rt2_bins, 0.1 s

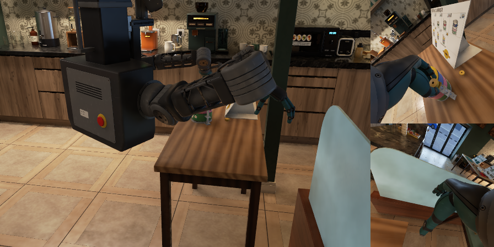R 362 -445 1054, 14 5 -99, 26 -96 -1, 96, tips 15 -12 123, 21 106 124, 4 106 125, -13 107 122. L 673 68 977, 1 0 -100, -88 -47 -1, 23, tips 15 -27 125, 24 -65 126, 6 -65 125, -10 -40 66. Base. Camera -628 -878 1438, 70 60 -38, 65 -76 0

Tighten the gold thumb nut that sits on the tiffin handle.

0 128 128 128 128 128 128 0 128 128 128 128 128 128 128 128 128 128 128 128 128 127 128 129 129 126 199 128 127 128 128 130 127 128 129 127 128 128 128 128 128 128
